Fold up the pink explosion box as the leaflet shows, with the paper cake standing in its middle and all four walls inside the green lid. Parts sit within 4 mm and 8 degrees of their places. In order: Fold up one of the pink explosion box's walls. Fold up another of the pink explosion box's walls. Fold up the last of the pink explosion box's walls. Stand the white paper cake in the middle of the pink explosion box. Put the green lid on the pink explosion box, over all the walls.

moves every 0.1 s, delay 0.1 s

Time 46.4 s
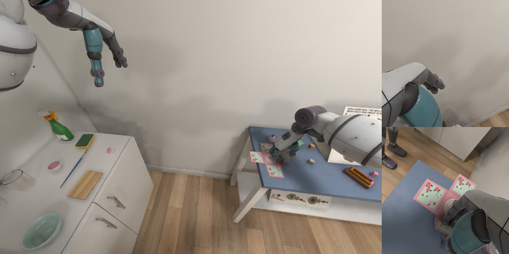C544 R627650358555583490419556514038t522553651i530610654m506613654e653569260 L435539359500600499491499400119t521514652i530370654m506370654e355560299

Rt502508497i500499500
Rt502511496
Rt502511496m500501501
R502503499500501501500t501505498
R505505498501501507500t499497501i500499500m500501500e504497493
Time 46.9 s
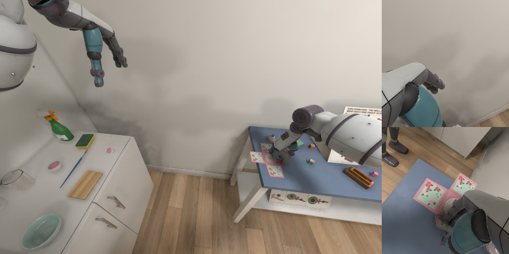C544 R627650358557582490420558514029t524562648i530610654m506614655e653569261 L435539359501600500491500400119t521514652i530370654m506370654e355560299

R508507498502500513500t499493502i500501500
R510508498502500516500t499493502
R509508498502500516500i500502500m500503500
R508508498503500515500t500497501i500503500m500504500
R506508499503500513500t500496501i500506500m500507500
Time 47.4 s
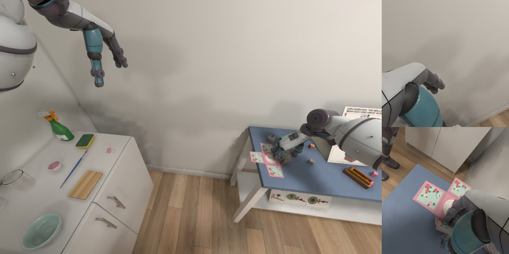C544 R629652358535593494408536517036t523555650i530610654m506613654e655569256 L435539359501600500491500400119t521514652i530370654m506370654e354560299

R505507499502500510500t499485502i500510500m500512500
R504505499501500507500t499475503i500512500m500517500
R502501499500500504500t499470502i500515499m500519499
R501497499500500504500t499471501i500514498m499519499
R503491499501500508500t500476500i500505500m499514499
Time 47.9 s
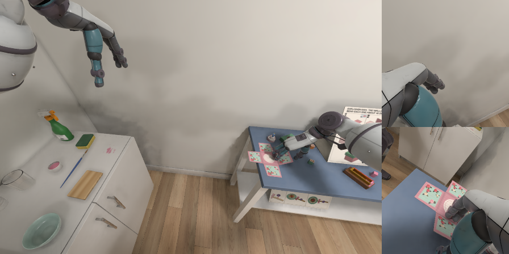C544 R630653358520598497404521517081t522527653i530626654m506631654e656570252 L435539359501600499491500400119t521514652i530370654m506370654e354560298

R505487499502500512500t500482500i500498501m499500500
R504491499t500489500i499495502m500493501
Ri500496501m500492501
Ri500496501
Ri500501499m500497500
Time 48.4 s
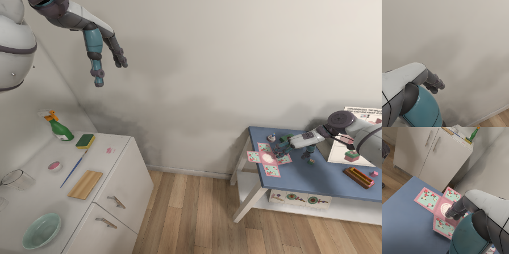C544 R630650357509600499402509518102t521505654i530624655m505632654e657570250 L435539359500600500491500400119t521514652i530370654m506370654e354560299

Ri500501499
R500499500500500501500i500506498
R503491498501499509500t500503499i500504498m500496500
R509478496503499521500t500507500i500502498m500493500e502501494
R513480496505498530500t500510500i500497498m500491500e499507496
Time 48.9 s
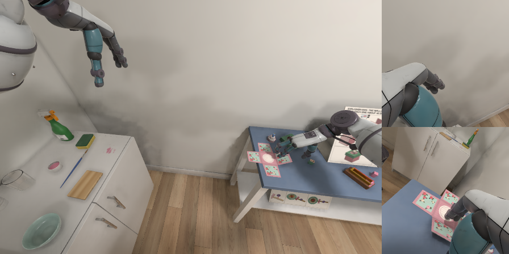C544 R631647357500600500401500517097t521506653i530620656m505628654e657570250 L435539359501600499491500400119t521514652i530370654m506370654e355560298

R513493496505498533500t500511500i500497498m500490500e493518504
R511506497505498532500t500510500m500489501e486528513
R509509498505498531500t500509500i500497499m500489500
R506506499503499523500t500508500i500493500m500489500
R502505499501499511500t500507500i500490500m500489500
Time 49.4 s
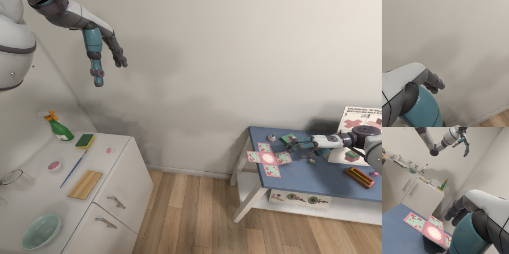C544 R634643356447584508416446511071t521521653i530614655m506611654e652579252 L435539359500600500491500400119t521514652i530370654m506370654e354560298

Rt500506500i500489500m500489500
Rt500506500i500490500m500489500
Rt500507500i500490500m500489500
Rt500506500i500489500m500489500
Rt500501500i500489500m500489500
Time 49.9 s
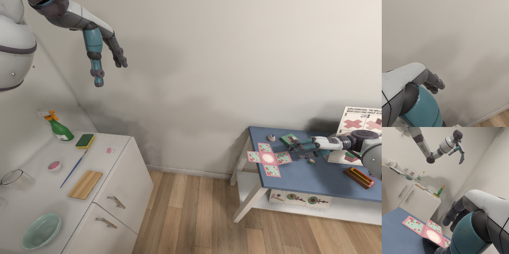C544 R634644356443582508419442511044t521531653i529597655m506594655e650583256 L435539359501600499491500400119t521514652i530370654m506370654e355560299

R500501500t500502500i500489500m500495500
R500501500i500494500m500495500
Ri500494500m500496500
Rt500502499i500497499m500498499
Rt501508498i500494499m500497499
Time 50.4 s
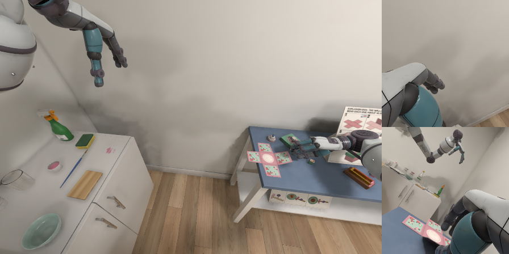C544 R634644356443582508419442511030t521533653i529584655m506583655e650583256 L435539359501600499491499400119t521514652i530370654m506370654e355560298

R498500501t500501500i500498500m500499500
R491500502t500504499i500497499m500498500
R486502503t499496501i500501501m500500501
R489510502
R496517501t500496501
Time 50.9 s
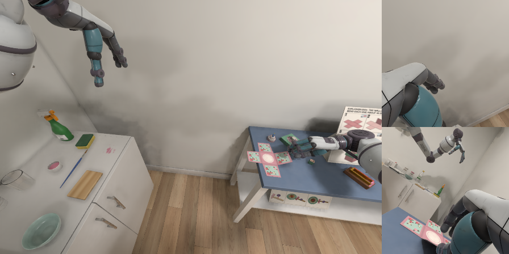C544 R630645357443582508419443511024t521537653i529581654m506582654e650584255 L435539359501600499491499400119t521514652i530370654m506370654e355560298

R500520501
R499517501
R493510501
R488504501e501499498
R491499501
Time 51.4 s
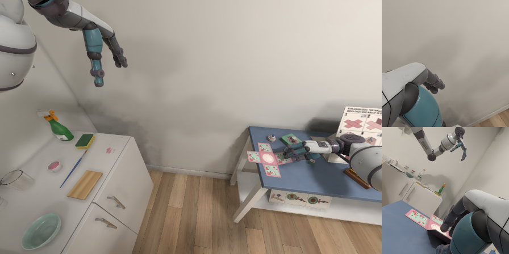C544 R628653357443582508419442511028t521534653i529582655m506582655e646588257 L435539359500600499491499400119t521514652i530370654m506370654e354560298

hold
hold
hold
Rt500502500i500496500m500497500
Rt500505500i500493500m500494500
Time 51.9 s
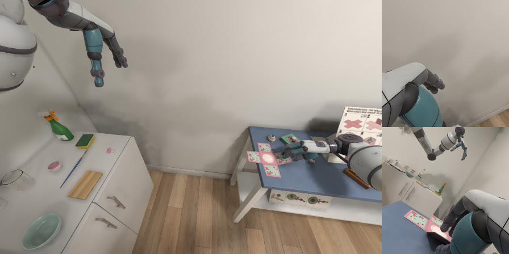C544 R627653357443582508419442511027t521534653i529582655m506582655e647587257 L435539359500600499491499400119t521514652i530370654m506370654e354560298

Rt500505500i500493500
Rt500505500i500493500m500494500
Rt500504500i500493500m500494500
Rt500504500i500493499m500494500
Rt500504500i500492499m500494499
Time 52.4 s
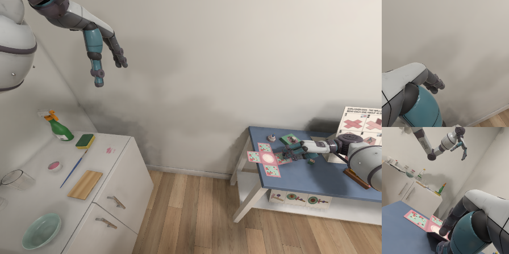C544 R627652357443582508419442511011t522541653i529571655m506573655e647587257 L435539359501600499491499400119t521514652i530370654m506370654e355560298

Rt500505500m500494500
Rt500505500m500495500
Rt500505498i500497498m500499499
Rt501513495i500491496m500498497
Rt502520492i500485494m501495496
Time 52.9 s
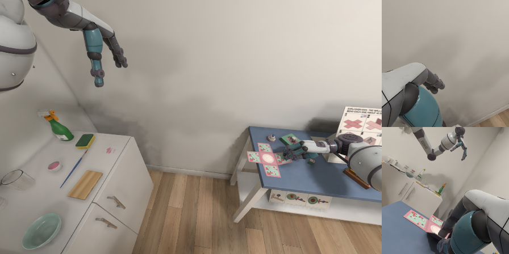C544 R627652357443582508419442511001t522545653i529566655m506567654e647587257 L435539359501600499491499400119t521514652i530370654m506370654e355560298

R499500500t502520492i499484494m501494497
R497497500t502519493
R493494500500500497500
R487490502499500488500i500485493
R483488502497500479500
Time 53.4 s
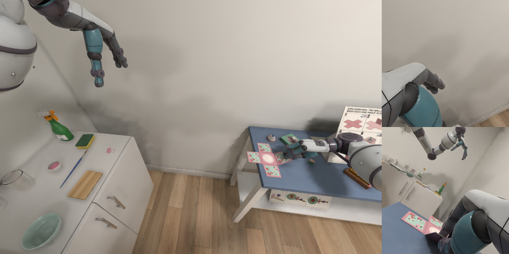C544 R625651357446584507417445511000t521547652i528564654m506565653e648586256 L435539359501600499491499400119t521514652i530370654m506370654e354560298

R481489503496500472500
R480492502496500470500
R479494503497500469500e510473500
R479498503497500470500e506477506
R479501503497500474500
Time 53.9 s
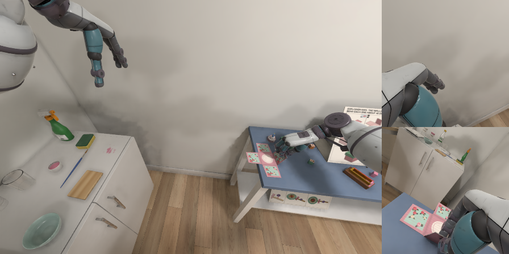C544 R617647359494600501401494513000t521547652i529564654m506565653e655573252 L435539360501600499491499400119t521514652i530370654m506370654e355560299

R480503503497500478500
R481506504498500483500
R483508504498500487500
R486510503498500491500
R489510502499500494500
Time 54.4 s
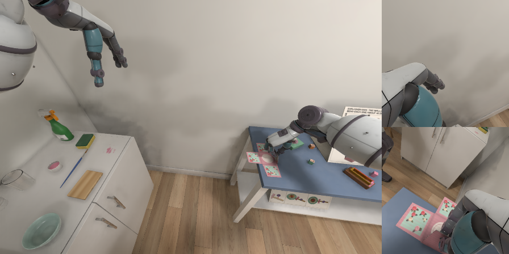C544 R608648360527596497405527513000t521548652i529564654m506565653e654569258 L435539359501600499491499400119t521514652i530370654m506370654e355560299

R492510501
R495509501
R499505500499500502500
R504502499500500504500
R510497498500500506500
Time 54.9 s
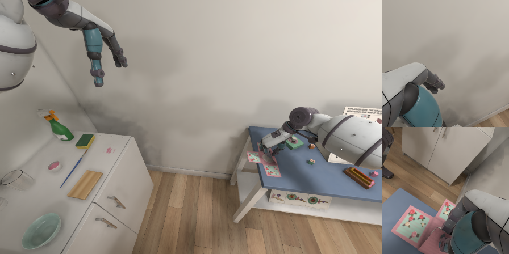C544 R605650360530595497406530512000t521549651i529565654m506566653e652571261 L435539359501600499491500400119t521514652i530370654m506370654e355560299

R515494498500500509500
R519493497501500513500
R520494497502500514500
R520495497502500514500
R517496497501503512500
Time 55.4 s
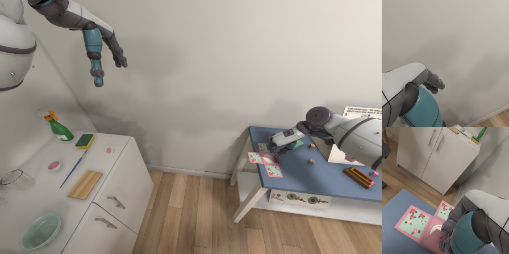C544 R611647359513599499402513513000t521549651i529564654m506566653e655570255 L435539359501600499491500400119t521514652i530370654m506370654e355560298

R511496491501516508500e512489475
R505496485500528503500
R501496481500536501500
R498499480500538501500t504517494i500484493m500495498
R498499483501537501500
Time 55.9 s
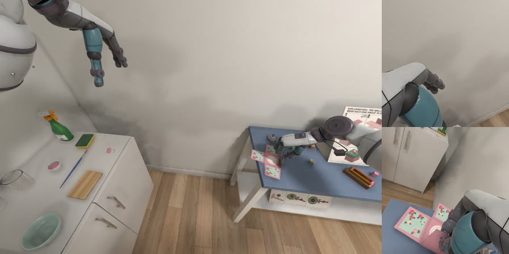C544 R615645353503600497415504552000t521549651i529564654m506566653e661564241 L435539359501600499491499400119t521514652i530370654m506370654e355560298

R496500487501533501500
R495500490501529501500
R494500491501528500500
R494500491500528500500
R493500493500528501500
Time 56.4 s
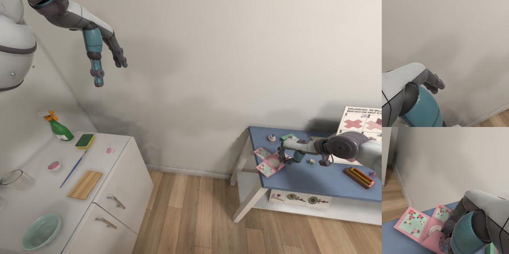C544 R613645347502600496456504590000t521548652i529564654m506566654e666556227 L435539359501600499491499400119t521514652i530370654m506370654e355560298

R493500496500528501500e499508494
R493500497500528500500e498517494
R492501497500529499500e496522498
R491500499500532499500
R496497500501528504500
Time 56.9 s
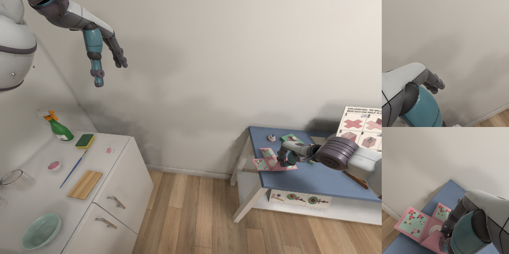C544 R609645345499600496506504600000t521548652i528564654m506566654e665560224 L435539359501600499491499400119t521514652i530370654m506370654e355560298

R507497498503515515500
R517495495506504523500
R520494494507500525500
R519496494506500524500
R518497495506500522500
